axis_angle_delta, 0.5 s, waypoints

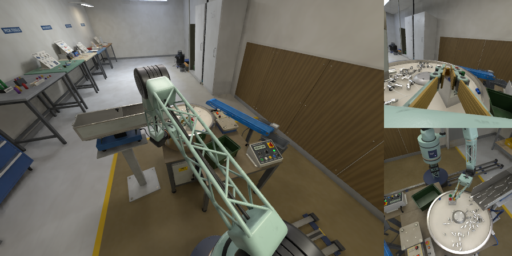R 953 -8 102, 63 -78 -7, -78 -63 0, 15. Camera 62 188 769, 74 -20 -64, -26 -97 0

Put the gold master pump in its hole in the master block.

position: 0.0 0.0 0.0; rotation: 0.56 0.45 -0.69 0.1; gripper: 3.0
